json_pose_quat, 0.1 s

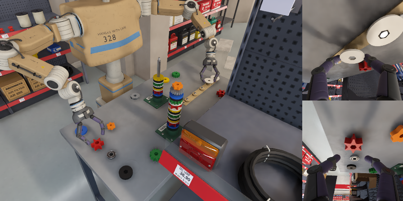R 421 -422 66, 50 1 -87, -3 100 0, 60, tips 0 -39 146, 0 38 147. L 524 382 37, 36 -35 -87, 69 73 -1, 54, tips 0 35 146, 0 -36 147. Base. Camera 987 -646 754, -53 55 -65, 71 70 1
{"right": {"position": [0.421, -0.422, 0.066], "rotation": [0.257, -0.014, 0.966, 0.003], "gripper": 0.060, "thumb": [0.000, -0.039, 0.146], "index": [0.000, 0.038, 0.147]}, "left": {"position": [0.524, 0.382, 0.037], "rotation": [0.239, 0.355, 0.898, -0.099], "gripper": 0.054, "thumb": [0.000, 0.035, 0.146], "index": [0.000, -0.036, 0.147]}, "base": [0.000, 0.000, 0.000]}

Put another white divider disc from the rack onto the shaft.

{"right": {"position": [0.421, -0.422, 0.067], "index": [0.000, 0.038, 0.146]}, "left": {"position": [0.523, 0.379, 0.057], "rotation": [0.239, 0.356, 0.898, -0.100], "gripper": 0.039, "thumb": [0.000, 0.026, 0.145], "index": [0.000, -0.021, 0.144]}}
